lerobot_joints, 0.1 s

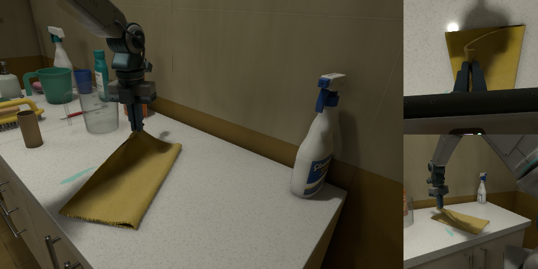R joints 32 41 -2 85 -2 53 -18, 539 -335 77, -2 -5 -100, -26 -96 5, 5. Torso joints 494. Camera -105 -457 372, 89 -8 -44, -7 -100 4
{"j1.pos": 32.2, "j2.pos": 41.0, "j3.pos": -2.5, "j4.pos": 85.2, "j5.pos": -1.6, "j6.pos": 53.4, "j7.pos": -17.9, "grip.pos": 4, "t1.pos": 494.4}

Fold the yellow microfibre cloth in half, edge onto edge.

{"j1.pos": 31.8, "j2.pos": 41.2, "j3.pos": -2.5, "j4.pos": 85.3, "j5.pos": -1.6, "j6.pos": 53.1, "j7.pos": -17.4, "grip.pos": 6, "t1.pos": 494.4}
